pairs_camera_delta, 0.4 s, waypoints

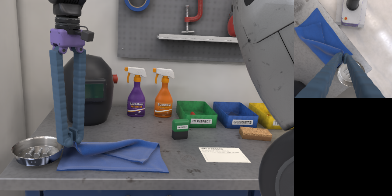R -225 114 811, -5 96 27, -66 17 -73, 3. Camera 435, 5 -96 -28

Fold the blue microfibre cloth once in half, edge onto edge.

position x=-1 y=+9 z=-7 rotation rx=+1.9 ry=-1.5 rz=+4.1 grip=-3
